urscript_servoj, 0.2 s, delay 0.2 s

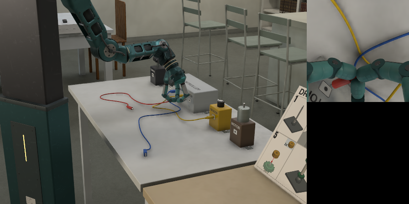R joints 26 20 70 -41 -77 -98, 454 -264 902, 7 -5 -100, 20 98 -4, 3, tips 0 -11 136, 6 4 134, -9 5 136. Torso joints 836. Base. Camera -1144 -1069 1538, 82 47 -34, 50 -87 0
servoj([0.4546, 0.3570, 1.2202, -0.7099, -1.3452, -1.7175])
rq_move(250)
set_thumb([0.000, -0.011, 0.136])
set_index([0.006, 0.004, 0.134])
set_middle([-0.009, 0.005, 0.136])
set_torso([0.836])
set_base([0.000, 0.000, 0.0000])

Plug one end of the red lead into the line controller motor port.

servoj([0.4518, 0.3588, 1.2090, -0.7178, -1.3302, -1.7006])
rq_move(255)
set_thumb([0.000, -0.009, 0.135])
set_index([0.007, 0.004, 0.135])
set_middle([-0.007, 0.004, 0.135])
set_base([0.000, 0.000, -0.0002])
